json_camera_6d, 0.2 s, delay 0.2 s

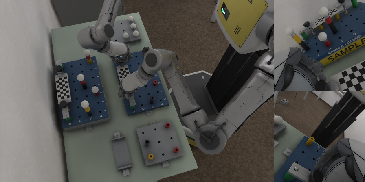R -79 -147 1047, 0 46 89, 98 -19 10, 22, tips 16 32 134, 25 72 135, 6 69 136, -11 44 68. L -31 5 968, 0 46 89, 91 -37 19, 22, tips 15 -30 134, 26 -68 135, 6 -68 135, -11 -43 67. Base. Camera 946, 0 -46 -89
{"right": {"position": [-0.079, -0.147, 1.047], "rotation": [-0.209, -0.868, 0.451, 0.978, -0.186, 0.096], "gripper": 0.022, "thumb": [0.016, 0.032, 0.134], "index": [0.025, 0.072, 0.135], "middle": [0.006, 0.069, 0.136], "ring": [-0.011, 0.044, 0.068]}, "left": {"position": [-0.031, 0.005, 0.968], "rotation": [-0.411, -0.811, 0.417, 0.912, -0.366, 0.187], "gripper": 0.022, "thumb": [0.015, -0.030, 0.134], "index": [0.026, -0.068, 0.135], "middle": [0.006, -0.068, 0.135], "ring": [-0.011, -0.043, 0.067]}, "base": [0.000, 0.000, 0.000]}

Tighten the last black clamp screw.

{"right": {"position": [-0.079, -0.147, 1.047], "rotation": [0.472, -0.781, 0.408, 0.882, 0.420, -0.216], "gripper": 0.006, "thumb": [0.016, 0.048, 0.129], "index": [0.025, 0.068, 0.133], "middle": [0.006, 0.060, 0.133], "ring": [-0.011, 0.045, 0.063]}, "left": {"position": [-0.031, 0.006, 0.967], "rotation": [0.273, -0.855, 0.442, 0.962, 0.240, -0.130], "gripper": 0.007, "thumb": [0.016, -0.047, 0.130], "index": [0.025, -0.059, 0.133], "middle": [0.007, -0.061, 0.131], "ring": [-0.011, -0.044, 0.062]}, "base": [0.000, 0.000, -0.001]}
